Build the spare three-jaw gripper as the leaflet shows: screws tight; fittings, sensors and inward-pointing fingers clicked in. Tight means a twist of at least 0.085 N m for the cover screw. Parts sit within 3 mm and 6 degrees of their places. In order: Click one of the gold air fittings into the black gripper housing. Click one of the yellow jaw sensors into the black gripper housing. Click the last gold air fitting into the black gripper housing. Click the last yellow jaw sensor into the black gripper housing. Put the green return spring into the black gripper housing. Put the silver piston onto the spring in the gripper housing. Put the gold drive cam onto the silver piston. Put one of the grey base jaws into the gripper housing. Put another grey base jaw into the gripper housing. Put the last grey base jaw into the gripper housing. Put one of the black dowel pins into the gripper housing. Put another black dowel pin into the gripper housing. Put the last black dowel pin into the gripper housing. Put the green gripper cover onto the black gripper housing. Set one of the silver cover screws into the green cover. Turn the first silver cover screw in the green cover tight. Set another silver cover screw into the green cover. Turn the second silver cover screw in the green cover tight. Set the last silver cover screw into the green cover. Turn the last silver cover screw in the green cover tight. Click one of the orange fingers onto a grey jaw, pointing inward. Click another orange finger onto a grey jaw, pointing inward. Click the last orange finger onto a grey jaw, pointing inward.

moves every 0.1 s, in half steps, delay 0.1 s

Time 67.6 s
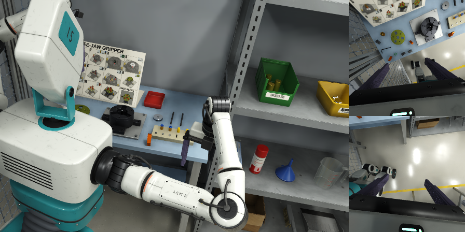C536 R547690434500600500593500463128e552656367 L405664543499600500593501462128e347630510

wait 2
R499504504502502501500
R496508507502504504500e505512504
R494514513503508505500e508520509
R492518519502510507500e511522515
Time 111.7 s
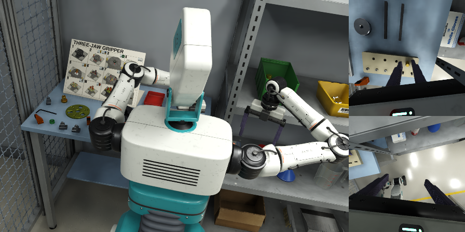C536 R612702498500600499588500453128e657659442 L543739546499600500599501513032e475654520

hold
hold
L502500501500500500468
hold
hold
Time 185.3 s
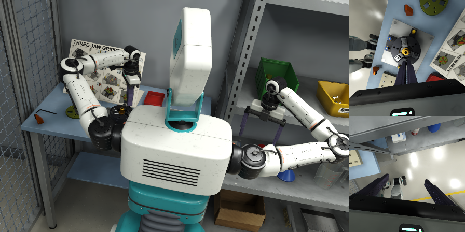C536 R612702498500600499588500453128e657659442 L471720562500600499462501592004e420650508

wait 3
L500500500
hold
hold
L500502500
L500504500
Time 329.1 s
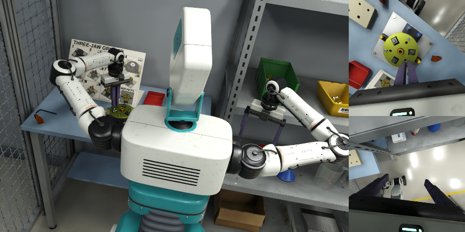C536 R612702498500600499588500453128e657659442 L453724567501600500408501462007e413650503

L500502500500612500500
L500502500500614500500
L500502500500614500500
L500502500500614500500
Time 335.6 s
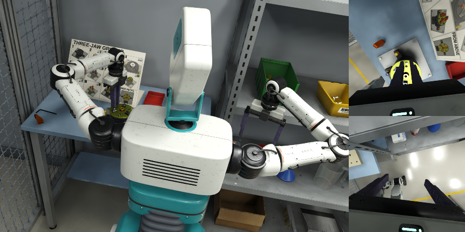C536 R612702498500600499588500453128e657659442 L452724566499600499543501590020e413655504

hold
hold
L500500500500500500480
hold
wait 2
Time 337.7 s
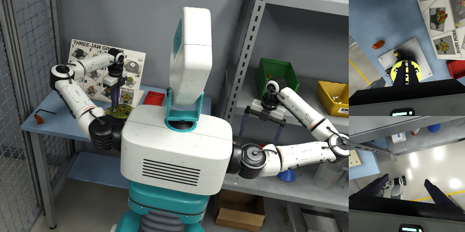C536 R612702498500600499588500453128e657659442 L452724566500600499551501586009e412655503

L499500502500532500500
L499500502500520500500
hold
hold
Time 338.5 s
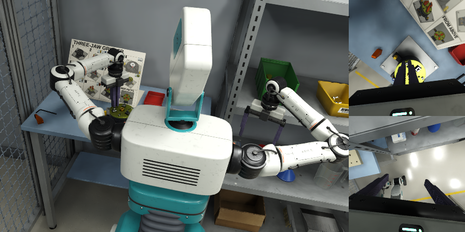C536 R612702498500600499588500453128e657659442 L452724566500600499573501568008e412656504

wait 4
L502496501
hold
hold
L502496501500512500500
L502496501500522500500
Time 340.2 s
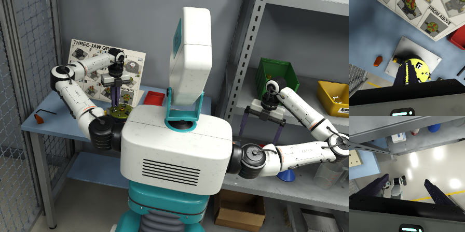C536 R612702498500600499588500453128e657659442 L452724567499600500587501549008e412656504

L501498498500512500500
L501498498500522500500
L501498498498518499500
hold
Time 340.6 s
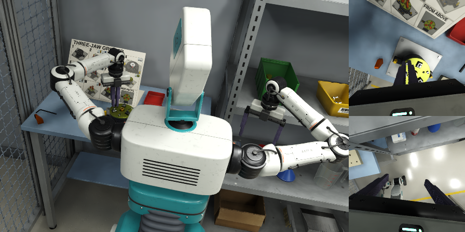C536 R612702498500600499588500453128e657659442 L452724567499600499592501539007e412656504

L501498498500502500500
hold
hold
L501498498500512500500e500490497
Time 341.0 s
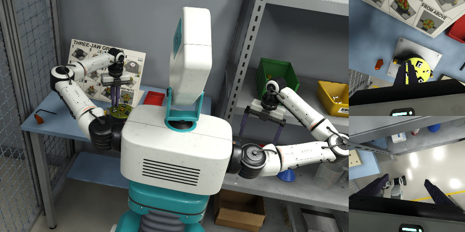C536 R612702498500600499588500453128e657659442 L452724567499600500592501539007e412656504

L501498498500524500500
L500498500500518500500
L500498500500508500500
hold
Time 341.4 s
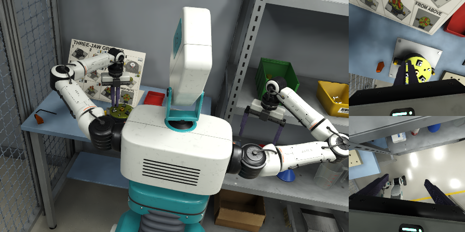C536 R612702498500600499588500453128e657659442 L452724567499600500596501529008e412655504

hold
L500498500500502500514
L500498500500500500508
hold
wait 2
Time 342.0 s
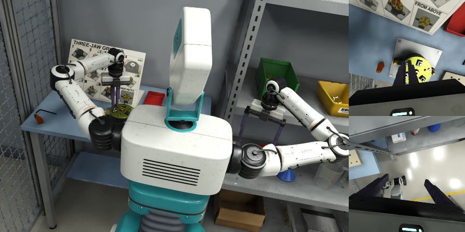C536 R612702498500600499588500453128e657659442 L452724567499600500596501529016e412655504

hold
L500490500
L500470500
L508454494500504500500
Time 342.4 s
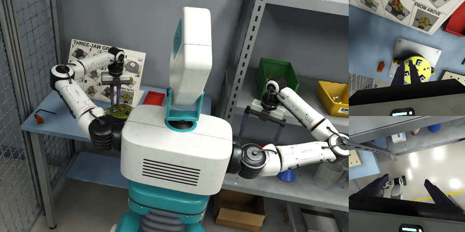C536 R612702498500600499588500453128e657659442 L452721567499600500596501528016e412654504

L522450477500508500500
L543460458500510500522
L564484439500512500500
L578502430497512500500
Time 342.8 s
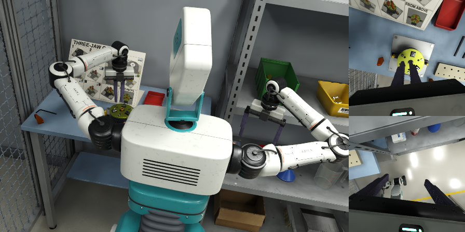C536 R612702498500600499588500453128e657659442 L461713558499600501598501521028e412651502

L581506429497512500500
L581510429498512499500e515490510
L582518428498512499500e518492513
L581526429498512499500e526496519
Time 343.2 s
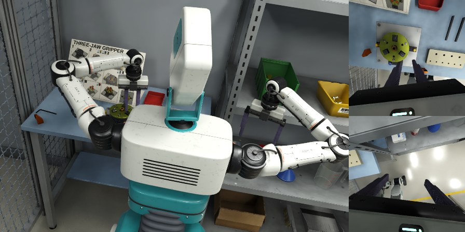C536 R612702498500600499588500453128e657659442 L478716543499600500599501512038e415650504

L578532430498512499500e529500522
L574536431498514499500e536502525
L567538436498512499500e541504526
L551540452498510499500
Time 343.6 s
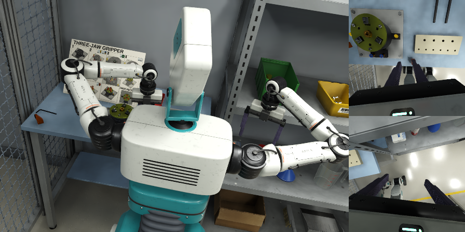C536 R612702498500600499588500453128e657659442 L494723528498600500600502503038e423650510

L526542475498508499500
L509532492
L503516500
L500504500
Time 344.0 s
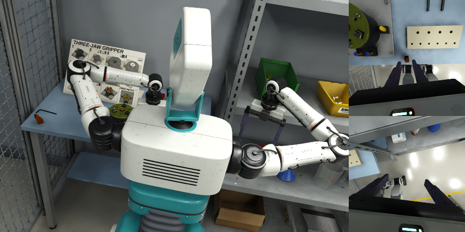C536 R612702498500600499588500453128e657659442 L498730525499600500600501499038e426652512

hold
L500500500
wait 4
L500502500
hold
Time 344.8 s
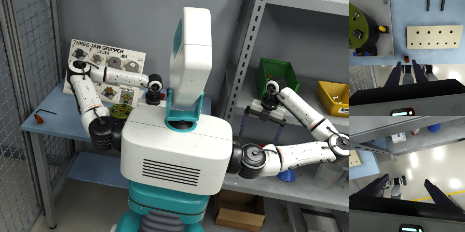C536 R612702498500600499588500453128e657659442 L498730525499600500600501499038e426653512

hold
hold
L501516498501502498500
L503532497
L500542497
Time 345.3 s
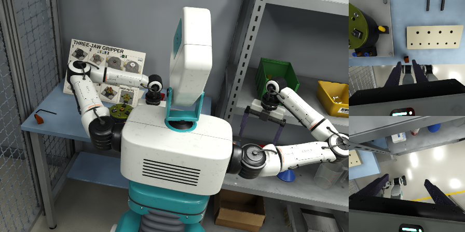C536 R612702498500600499588500453128e657659442 L498732525499600500600501499038e426654513

L500546497
L500542497
L500532500
L500520503
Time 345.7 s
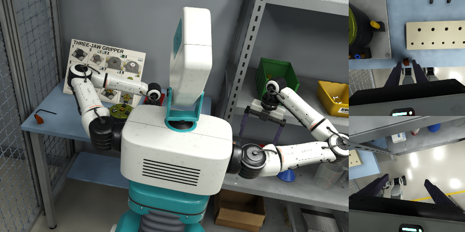C536 R612702498500600499588500453128e657659442 L498742524499600500600501499038e426659514

hold
L500502500
L500500500500500500462
hold
hold
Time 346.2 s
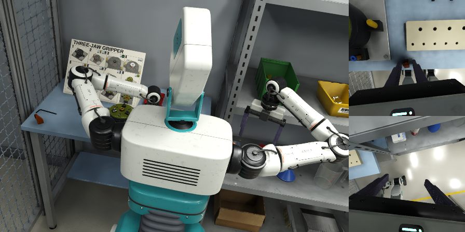C536 R612702498500600499588500453128e657659442 L498743525500600500600500499038e426659514

hold
hold
hold
hold
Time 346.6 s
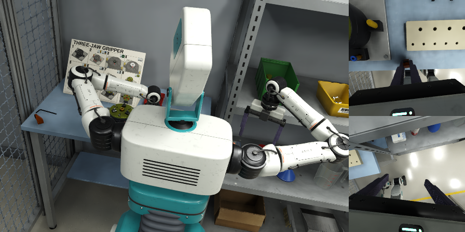C536 R612702498500600499588500453128e657659442 L498743525500600500600500499017e426659514

hold
L501482498500496500500
L499462502502490501500
L483446517502478501500e485470487
L468438535500464500500e477470481
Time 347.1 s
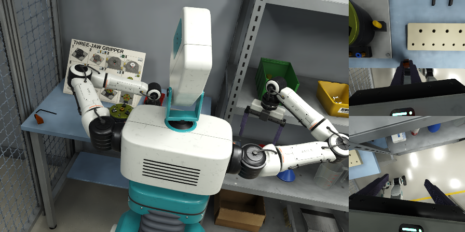C536 R612702498500600499588500453128e657659442 L497736526499600501600501507017e425656512

L453440549498456499500e468476476
L445444559500456500500
L443444562500456500500
L441444560499454502500
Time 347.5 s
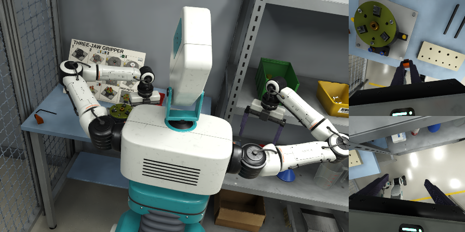C536 R612702498500600499588500453128e657659442 L486723538500600500592500539017e418651507

L438446561502454501500
L438452558502456501500
L442466556502456501500
L450486550502458501500
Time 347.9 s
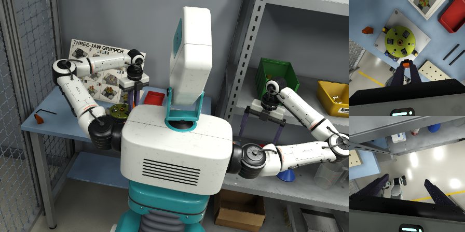C536 R612702498500600499588500453128e657659442 L473713550500600499573500568017e414649504

L469510531502470501500
L488526511500482500500e498502499
L498520499
L501506498502498501500
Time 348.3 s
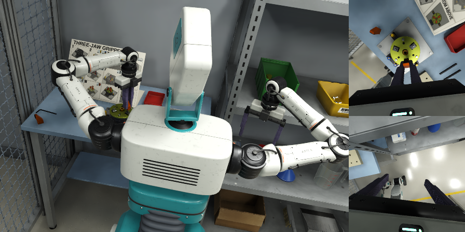C536 R612702498500600499588500453128e657659442 L469717554500600499561501579017e414650503

hold
L503500500500500500500
hold
hold
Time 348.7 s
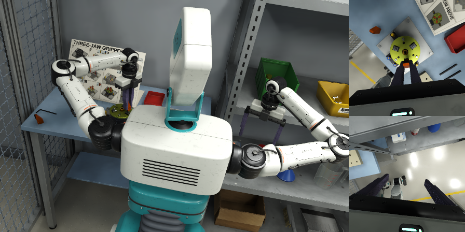C536 R612702498500600499588500453128e657659442 L469717554499600500561501579017e414650504

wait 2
L500504500
L501506498
hold
L501504498
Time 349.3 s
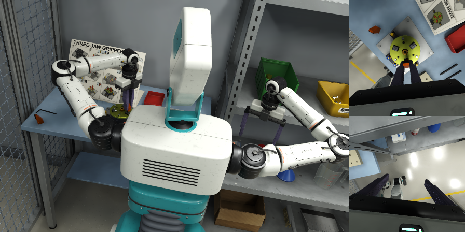C536 R612702498500600499588500453128e657659442 L469717553499600500561501579017e414650504

L501506498
L501506498
L500508500
L501510498
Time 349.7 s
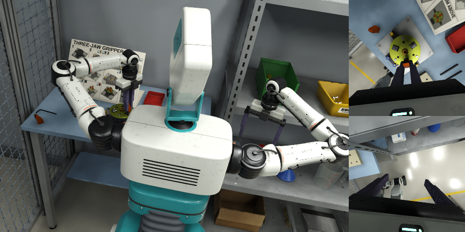C536 R612702498500600499588500453128e657659442 L469718553499600500561500579017e414651504

L501512498
L501516498
L501518498
L499500502500500500500
L500500500498500499500
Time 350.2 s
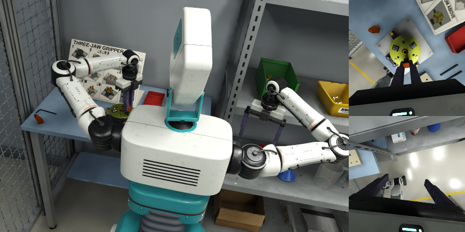C536 R612702497500600499588500453128e657659442 L469718553499600500561500579017e414651504

hold
hold
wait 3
L501504498
L501506498
